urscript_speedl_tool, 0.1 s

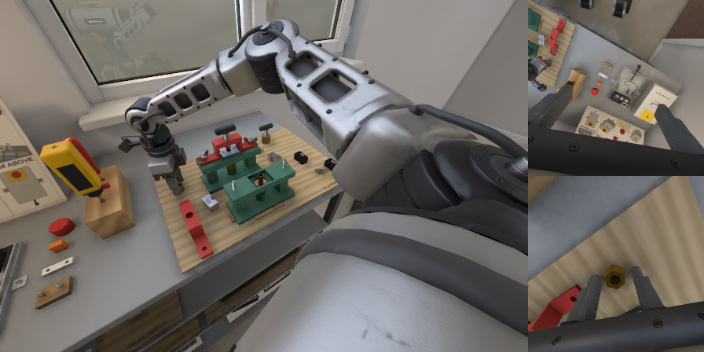R -246 393 376, 0 100 0, -20 0 98, 42. L -378 -77 43, 0 100 0, -67 0 -74, 110. Base. Head -48 44. Camera 428, 0 69 72, 100 0 0

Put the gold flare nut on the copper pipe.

speedl(in_tool([0.001, 0.000, 0.000, 0.01, -0.04, 0.00]), a=5) # right
rq_move(250) # right
speedl(in_tool([0.000, 0.000, 0.000, 0.00, 0.00, 0.00]), a=5) # left
rq_move(0) # left
set_base([0.000, 0.000, 0.00])
set_head([0.00, 0.00])
